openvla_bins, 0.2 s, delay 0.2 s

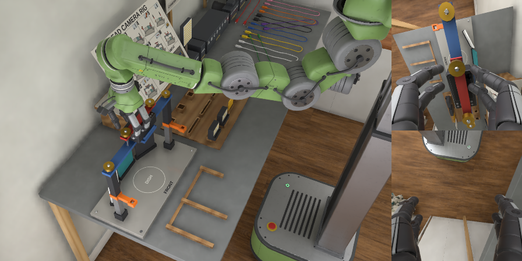R 619 -250 1682, 0 68 73, -96 -19 18, 126, tips 18 -74 147, 18 74 147, -18 74 147, -18 -74 147. L -186 -12 1109, 0 68 74, -78 -46 42, 44, tips 19 30 147, 18 -30 146, -18 -30 147, -18 30 147. Base. Camera 1133, 0 -68 -73

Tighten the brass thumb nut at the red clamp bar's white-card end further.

128 128 128 128 128 128 255 128 128 128 128 128 128 128 128 128 128 128 128 129 129 128 128 138 139 45 128 121 128 128 136 128 128 135 128 128 120 128 128 128 128
